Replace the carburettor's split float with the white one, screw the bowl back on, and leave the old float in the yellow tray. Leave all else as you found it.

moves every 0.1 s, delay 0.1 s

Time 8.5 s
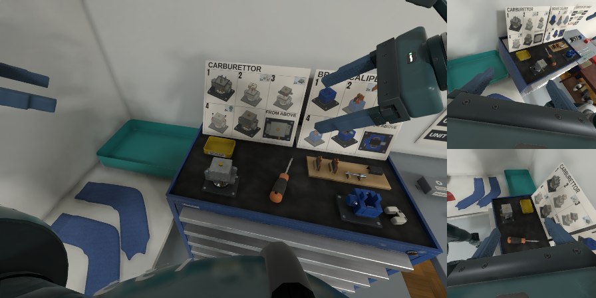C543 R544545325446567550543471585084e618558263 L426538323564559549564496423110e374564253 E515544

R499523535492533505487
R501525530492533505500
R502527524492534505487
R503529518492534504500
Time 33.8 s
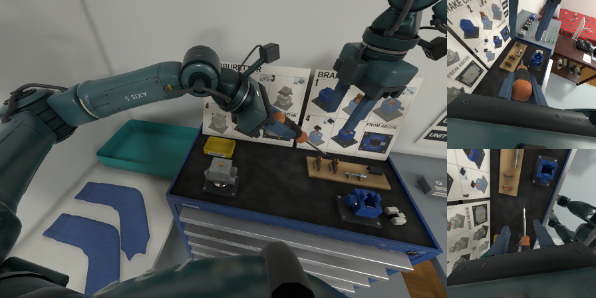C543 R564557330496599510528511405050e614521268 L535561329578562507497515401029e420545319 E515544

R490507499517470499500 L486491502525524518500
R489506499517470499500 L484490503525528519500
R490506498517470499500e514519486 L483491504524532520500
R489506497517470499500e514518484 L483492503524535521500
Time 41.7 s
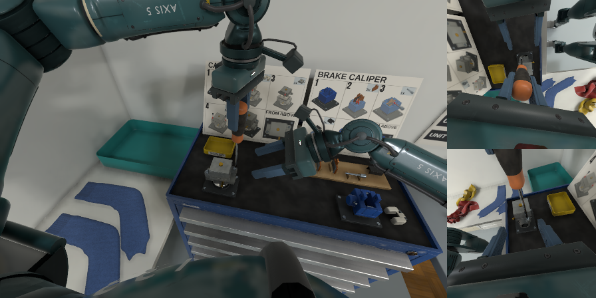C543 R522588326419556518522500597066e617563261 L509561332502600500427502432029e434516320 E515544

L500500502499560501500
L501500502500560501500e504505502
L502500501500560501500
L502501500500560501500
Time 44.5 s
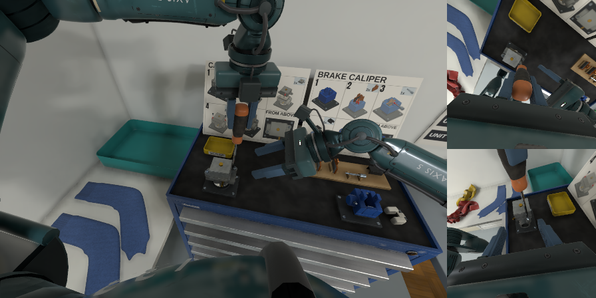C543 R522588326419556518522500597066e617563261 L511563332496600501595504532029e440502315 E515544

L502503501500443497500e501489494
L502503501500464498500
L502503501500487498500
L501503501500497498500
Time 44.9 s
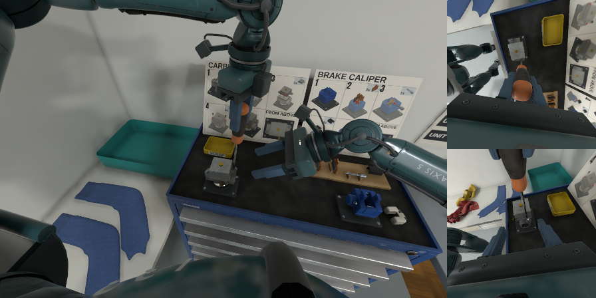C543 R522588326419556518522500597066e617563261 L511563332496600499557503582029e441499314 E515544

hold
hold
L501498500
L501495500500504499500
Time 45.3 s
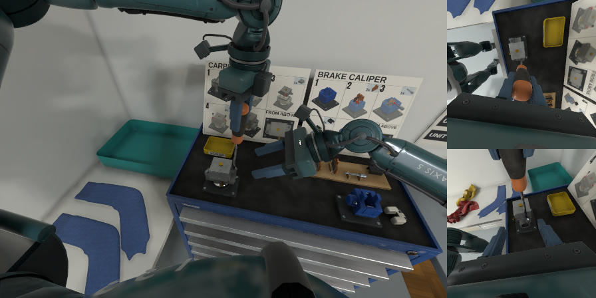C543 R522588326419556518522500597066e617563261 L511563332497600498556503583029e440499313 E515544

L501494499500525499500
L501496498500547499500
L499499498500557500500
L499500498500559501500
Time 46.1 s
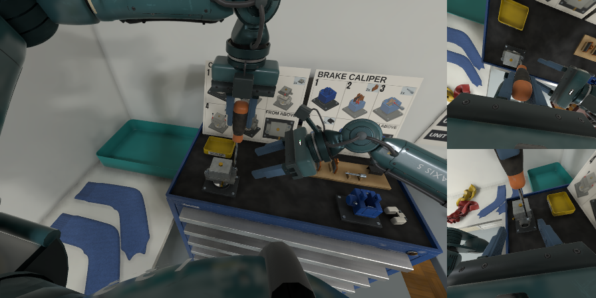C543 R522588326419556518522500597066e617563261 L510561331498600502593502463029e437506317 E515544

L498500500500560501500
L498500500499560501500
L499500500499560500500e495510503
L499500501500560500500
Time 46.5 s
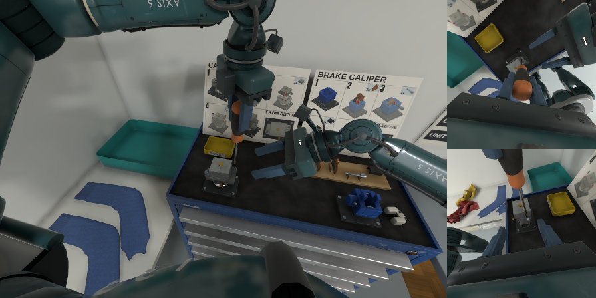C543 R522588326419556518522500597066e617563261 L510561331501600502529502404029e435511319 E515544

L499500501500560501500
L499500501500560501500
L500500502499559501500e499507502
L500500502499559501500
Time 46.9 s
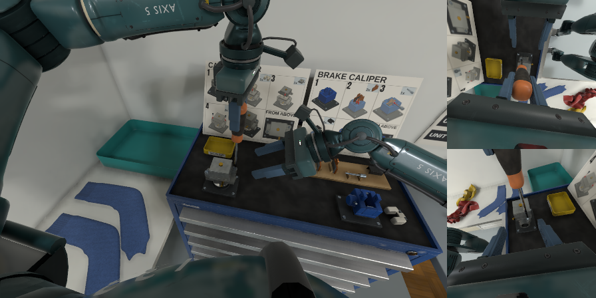C543 R522588326419556518522500597066e617563261 L509561332503600501444503417029e434515320 E515544

L500500501500560501500
L501499501500560501500
L501499502500560501500
L501500502500560501500
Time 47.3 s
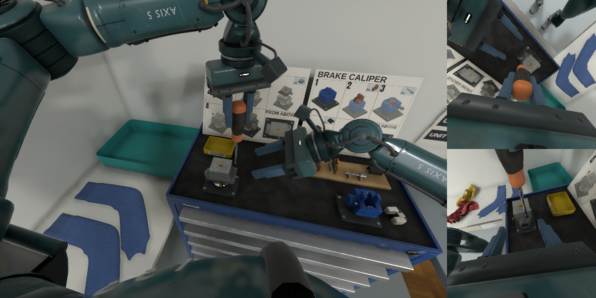C543 R522588326419556518522500597066e617563261 L509561332503600499400502491029e435519321 E515544

L502502501500560501500e504506502
L502503501500556501500
L501505500500535501500
L500506500500509500500
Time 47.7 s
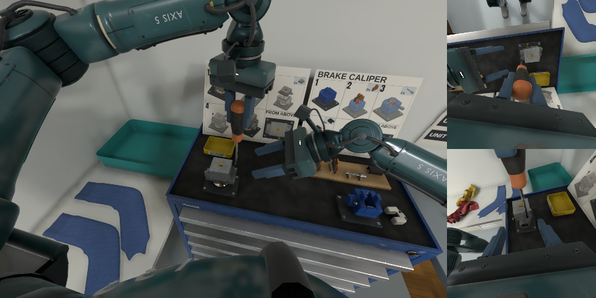C543 R522588326419556518522500597066e617563261 L510562333501600498426502567029e437522322 E515544

L499505499500478500500
L498505499500453499500
L498505499499441499500e494495498
L498505499499439499500e496494498
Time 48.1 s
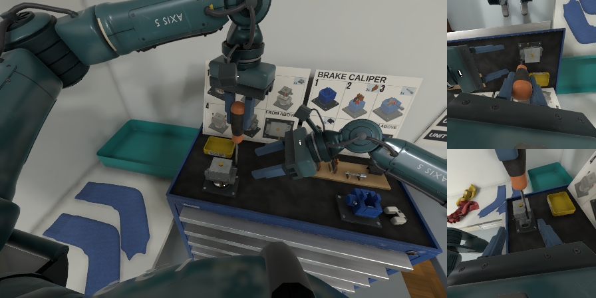C543 R522588326419556518522500597066e617563261 L509562333502600499405503532029e435521322 E515544

L498505498499439499500e497494498
L499505497499439499500e497494498
L499505497498439499500e498493498
L500505497498439499500e500493498
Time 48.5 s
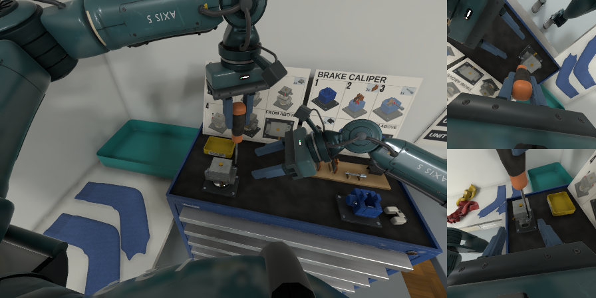C543 R522589326419556518522500597066e617563261 L509562332503600502415504447029e434517320 E515544

L500505497498439499500e501493498
L500505497498439499500e502493498
L501505497499439499500e503492498
L502503498499439499500e503490497
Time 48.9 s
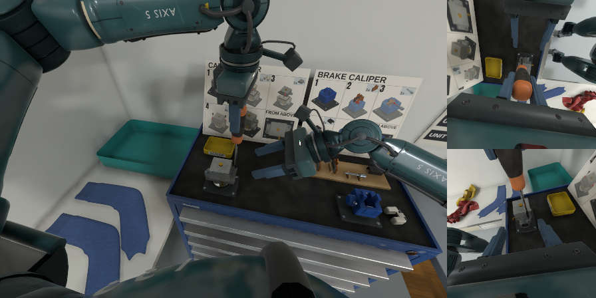C543 R522589326419556518522500597066e617563261 L509562332502600503488503401029e434513319 E515544

L502503499499439499500
L501503499499439499500
L501503499499439499500
L501502499499439499500
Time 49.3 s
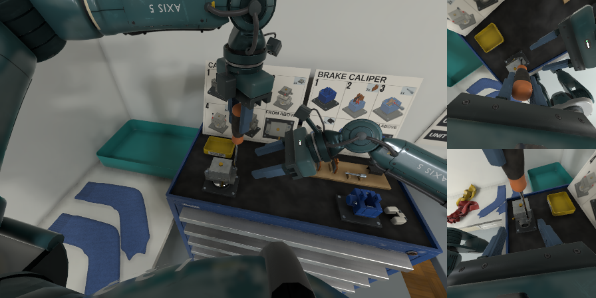C543 R522588326419556518522500597066e617563261 L510563331500600504570503429029e436509318 E515544

L501502500499439499500e506489496
L501502500499439499500
L501503500499439499500
L500503500499439499500
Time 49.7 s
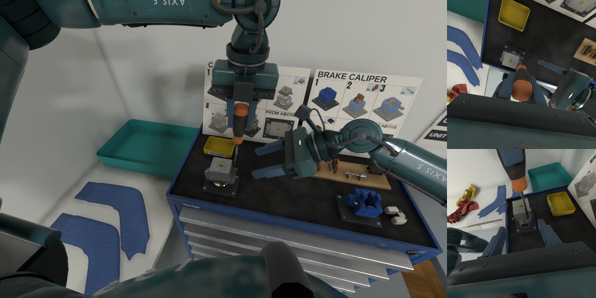C543 R522588326419556518522500597066e617563261 L511562332498600503600501510029e438504316 E515544

L500503500498439499500
L500503500498444499500e504489495
L500503500498464500500
hold
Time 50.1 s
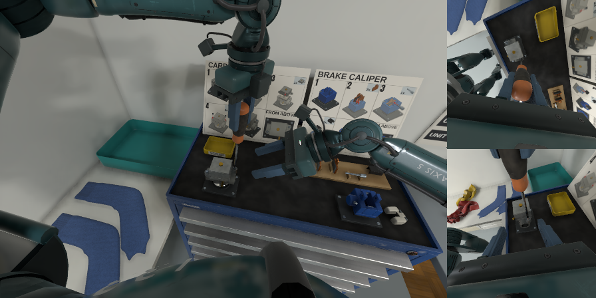C543 R522588326419556518522500597066e617563261 L511562333498600500561501579029e439500314 E515544

hold
hold
L499498499
L500494499499503500500
L500494499499524500500
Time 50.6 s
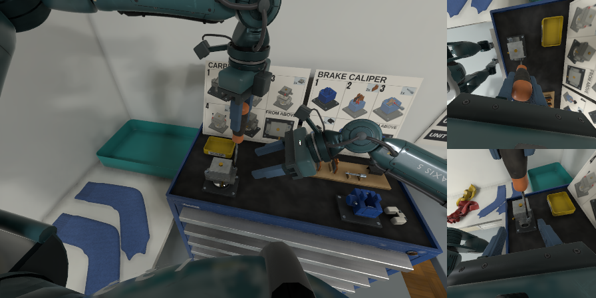C543 R522588326419556518522500597066e617563261 L511562333498600500557502582029e439500314 E515544

L500497498499547501500
L500500498499558501500
L500500499500560501500
L499500499500560500500
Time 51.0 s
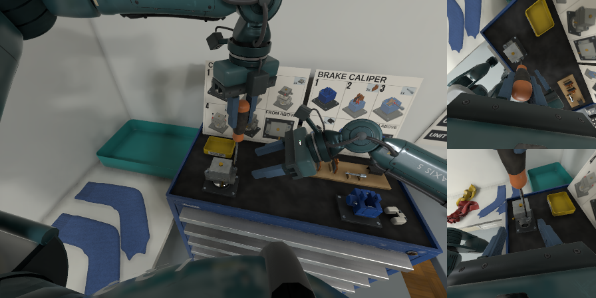C543 R522588326419556518522500597066e617563261 L511561332497600500596502528029e438504316 E515544

L499500498500560500500
L499500499500559501500e496508503
L499499499500559501500
L499500499499560501500
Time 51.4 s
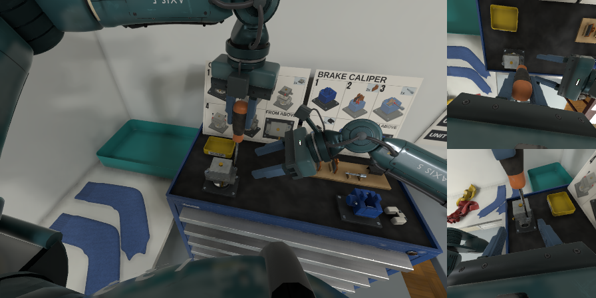C543 R522588326419556518522500597066e617563261 L510561331499600503582502443029e436509318 E515544

L498500500499560501500
L498500501500560501500
L499500501500560500500e496508502
L499500501499560501500
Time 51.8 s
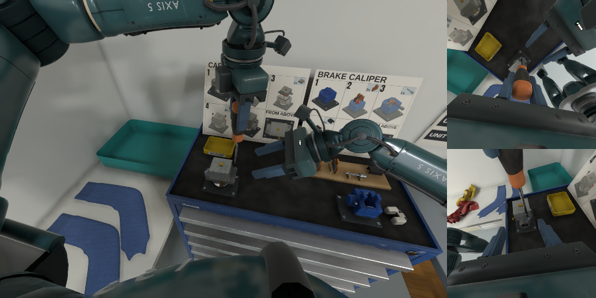C543 R522588326419556518522500597066e617563261 L509561331501600503507503400029e434513319 E515544

L499500501499560501500
L500500501500559501500
L500500501500560501500
L501499502500560501500e502506502
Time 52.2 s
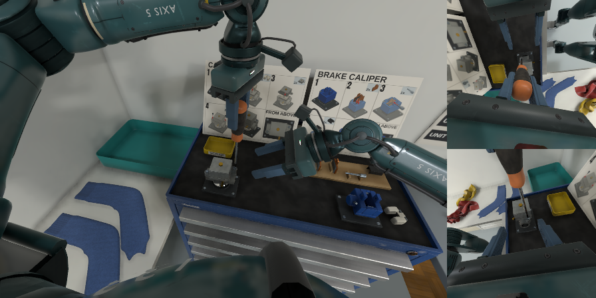C543 R522588326419556518522500597066e617563261 L509561332503600501427503431029e434518321 E515544

L501499502499560501500
L501499501500560501500
L501501501500560501500
L501502501500560501500
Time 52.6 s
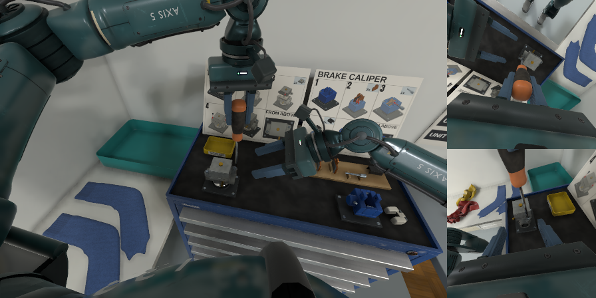C543 R522588326419556518522500597066e617563261 L509561333502600499401503514029e436521322 E515544

L502502501500555501500e504506502
L501505501500535501500
L500506500500509500500
L499505499500478499500
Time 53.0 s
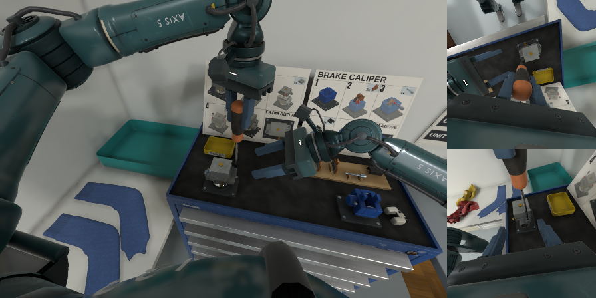C543 R522589326419556518522500597066e617563261 L510562333501600498429502570029e437523322 E515544

L499505499500453499500
L499505499499441499500e495494498
L499505499499439499500e493492497
L499505498499439499500
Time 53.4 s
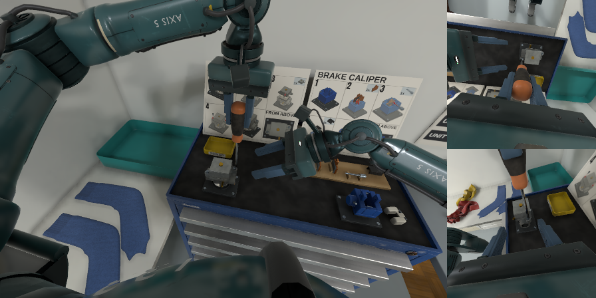C543 R522589326419556518522500597066e617564261 L509562333502600500401502510029e435520322 E515544

L499505497499439499500
L500505497499439498500
L500505497499439498500
L501505497498439498500e500493498
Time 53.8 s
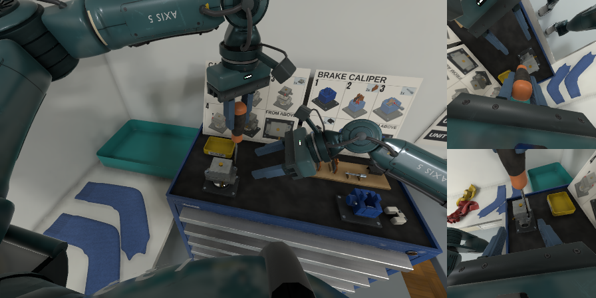C543 R522588326419556518522500597066e617563261 L509562332502600503430504429029e434517321 E515544

L502505498498439498500e502492498
L502505498498439498500e502492498
L502505498499439498500e502493498
L502505498499439498500e502493498
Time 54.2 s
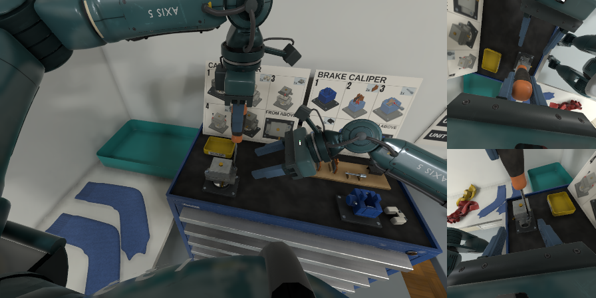C543 R522588326419556518522500597066e617563261 L509562332501600504511504401029e435513319 E515544

L502505499499439498500e503493498
L503505499499439498500e503491497
L503505500499439498500
L502505500499439498500
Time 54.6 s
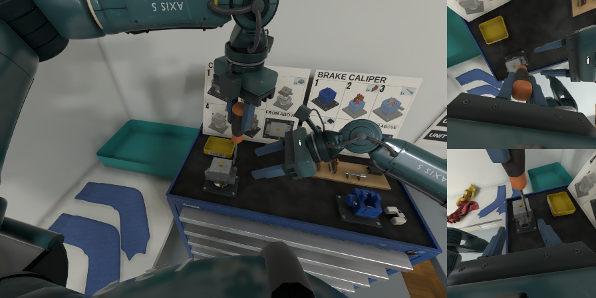C543 R522589326419556518522500597066e617563261 L510562332498600503584503446029e437509318 E515544

L501503501500439499500
L500502500500439499500
L500502501500439499500
L500503501499439499500e503489495
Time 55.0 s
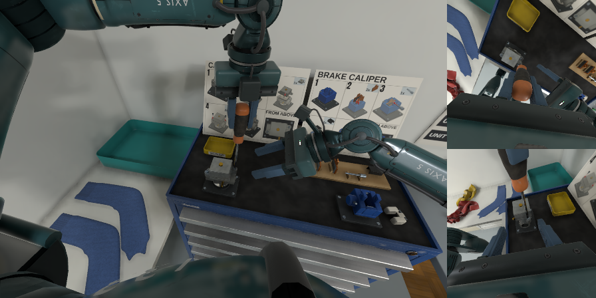C543 R522588326419556518522500597066e617563261 L511562332498600502595502531029e438505317 E515544

L500503501499443499500
L500503500499465500500
L500503499499487500500
hold
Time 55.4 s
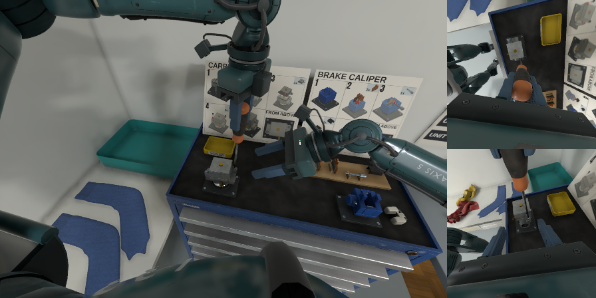C543 R522588326419556518522500597066e617563261 L511562333498600500557502582029e439502315 E515544

hold
L500498500
L500494500499503500500
L500494499499524500500
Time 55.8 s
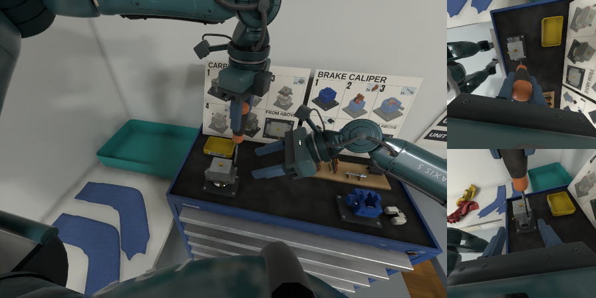C543 R522588326419556518522500597066e617563261 L511562333498600499557502582029e439502315 E515544

L500497498499547501500
L500500499500558501500
L500500499500560500500
L499500498500560500500
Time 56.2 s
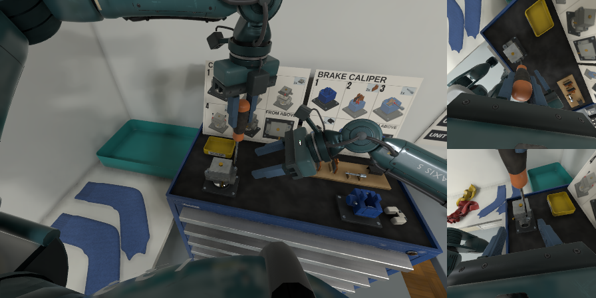C543 R522588326419556518522500597066e617563261 L511561332498600501596502528029e438506317 E515544

L499500498500559501500e497508503
L499500499500559501500
L499499499500560501500
L498500499499560501500
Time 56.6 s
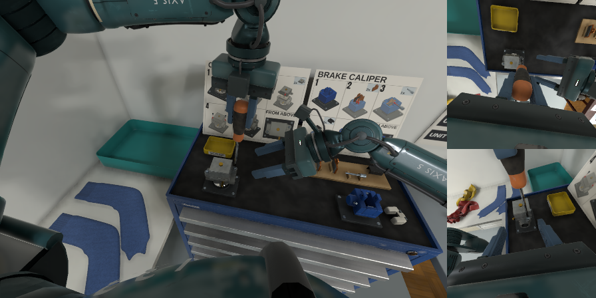C543 R522588326419556518522500597066e617563261 L510561332499600503582502443029e436510318 E515544

L499500500499560501500
L499500501500560501500e496508502
Re501496501 L499500501500560501500
L499500501499560501500
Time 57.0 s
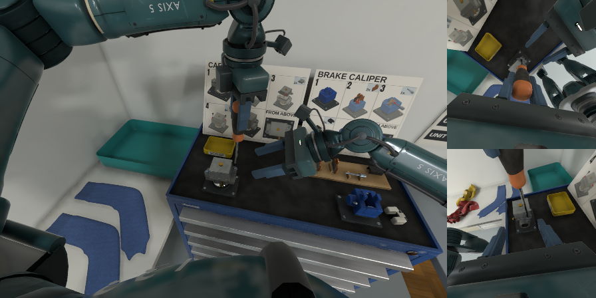C543 R522588326419556518522500597066e617563261 L510560332501600503507503400029e435514320 E515544

L499500501499560501500
L499500502500560501500
L500499502500560500500
L500499501499560501500e501506502
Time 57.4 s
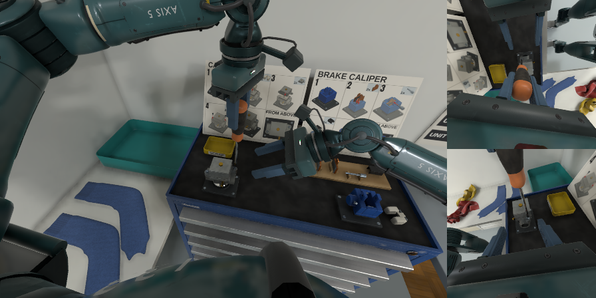C543 R522588326419556518522500597066e617562261 L509561332503600501427503432029e435519321 E515544

L500500501500560501500
L501500501500560501500
L502500502500560501500
L502501501500559501500
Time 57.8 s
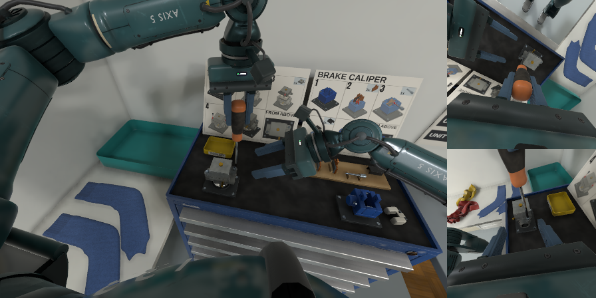C543 R522589326419556518522500597066e617562261 L509561333502600498401503514029e436522322 E515544

L501503501500555501500
L501505500500535501500e502504501
L500506500500509500500
L500505499500478500500
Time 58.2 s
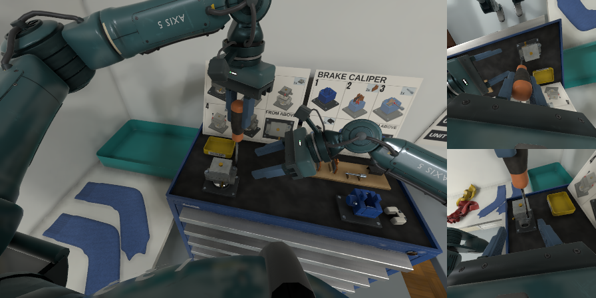C543 R522589326419556518522500597066e617562261 L510562333501600498428502570029e437524322 E515544

L499505500500453499500
L499505499500442499500e494495498
L499505499499439499500e494495498
L499505498499439498500e495494498
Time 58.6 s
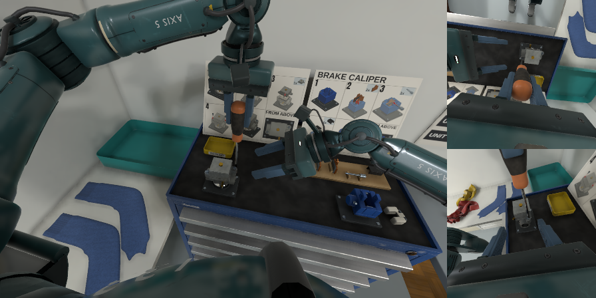C543 R522589326419556518522500597066e617562261 L510562333502600500401502511029e436521322 E515544

L499505498499439498500
L500505497499439498500
L501505497499439498500
L502505497499439498500
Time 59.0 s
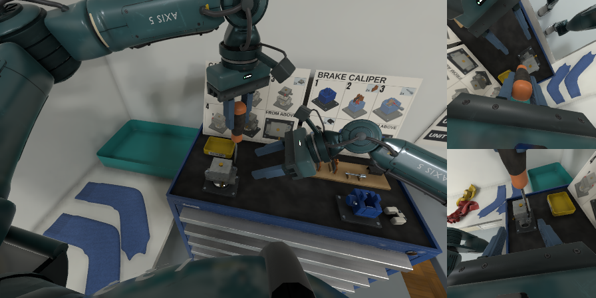C543 R522589326419556518522500597066e617562261 L509562333502600502429503429029e435518321 E515544

L502505497499439498500e501493498
L503505498499439498500e501491497
L503505498499439497500e502493498
L503505499499439497500e501493498
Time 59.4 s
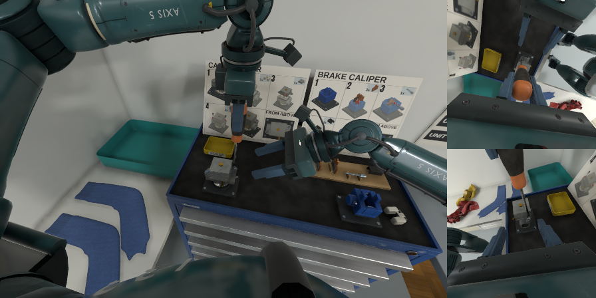C543 R522588326419556518522500597066e617562262 L510561332500600504510504401029e436514320 E515544

L502505500500439498500
L502502500500439499500
L502502501500439499500
L501502501500440499500
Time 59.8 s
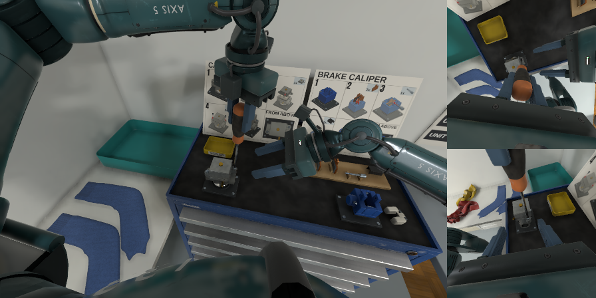C543 R522588326419556518522500597066e617562261 L510562332499600503584503446029e437511319 E515544

L501502501500439499500e502490496
L500502501500439499500
L500502501500439499500
L500503501500439499500
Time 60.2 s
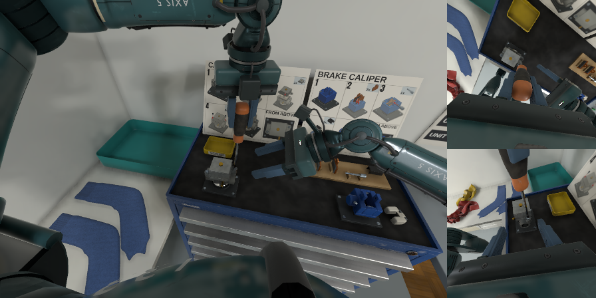C543 R522588326419556518522500597066e617562261 L511562332498600501595502531029e438506317 E515544

L500503501500444499500
L500503501499464499500
hold
L500503500499497500500
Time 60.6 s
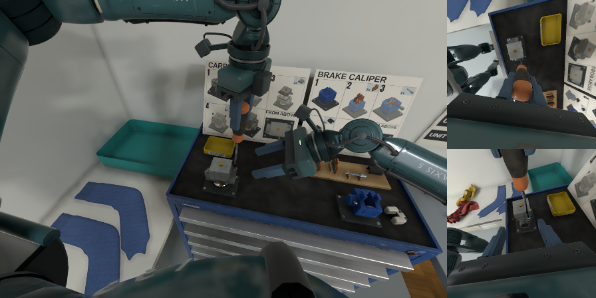C543 R522588326419556518522500597066e617562261 L511562333498600499557502582029e439504316 E515544

hold
L500503499
L500502499
L500498500
L500495500499504500500
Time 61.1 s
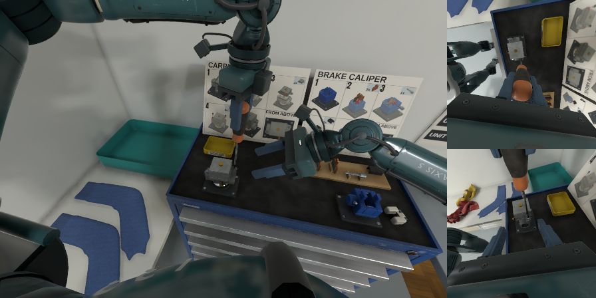C543 R522588326419556518522500597066e617562261 L511562333497600499556502583029e439504316 E515544

L500494499499525500500e499499500
L500497498500547500500
L500499498500557500500
L500500499500560501500
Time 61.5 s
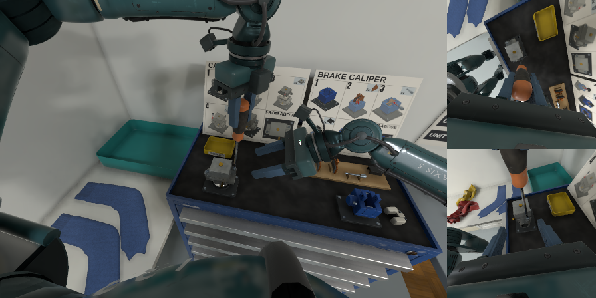C543 R522589326419556518522500597066e617562261 L511561332498600500587502549029e438506317 E515544

L500500499500560501500
L500500498499560501500
L499499499499560501500
L498500499500560501500e495507502
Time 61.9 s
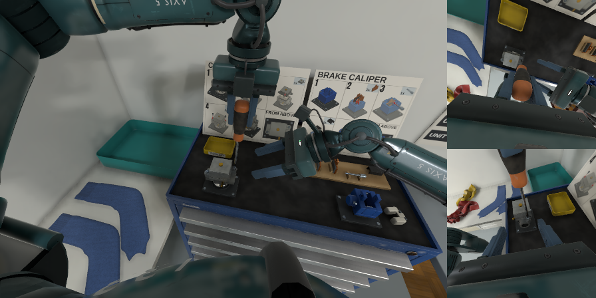C543 R522589326419556518522500597066e617562261 L511561332498600502593502463029e437511319 E515544

L498500500500560500500
L499500499499560500500
L499500500499560501500
L499500501500560501500
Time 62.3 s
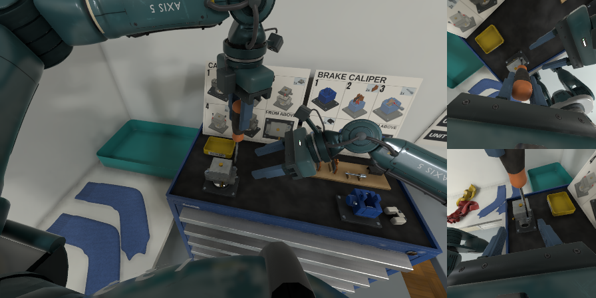C543 R522589326419556518522500597066e617562261 L510561332501600502529502404029e435515320 E515544

L499500501500559501500
L499500501500559501500e498506501
L499500501500560501500
L500499502500560501500
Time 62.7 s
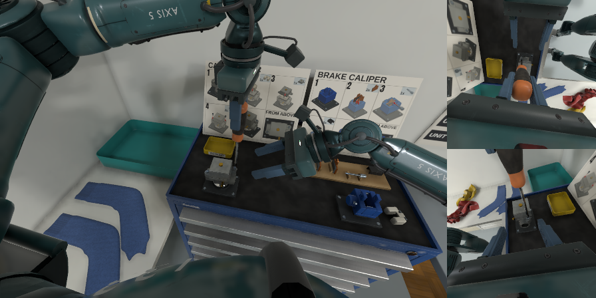C543 R522588326419556518522500597066e617562261 L509561332503600501444503417029e435518321 E515544

L500499502499560501500
L501500502499560501500
L501500501500560501500
L501500501500560501500e502503501
